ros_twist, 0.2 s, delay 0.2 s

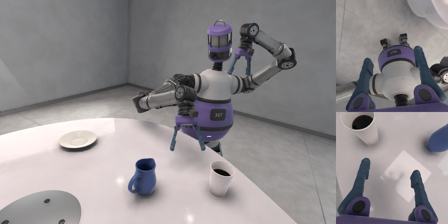R 630 -407 88, 59 -7 -80, -28 -95 -13, 100. L 308 -22 322, 0 0 -100, 0 -100 0, 100. Camera 1185 -673 469, -88 28 -37, 26 96 10

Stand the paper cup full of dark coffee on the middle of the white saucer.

right_twist: {linear: {x: 0.099, y: 0.132, z: 0.065}, angular: {x: -0.30, y: -0.33, z: 0.13}}
right_gripper: {position: 0.100}
left_twist: {linear: {x: 0.000, y: 0.000, z: 0.000}, angular: {x: 0.00, y: 0.00, z: 0.00}}
left_gripper: {position: 0.100}
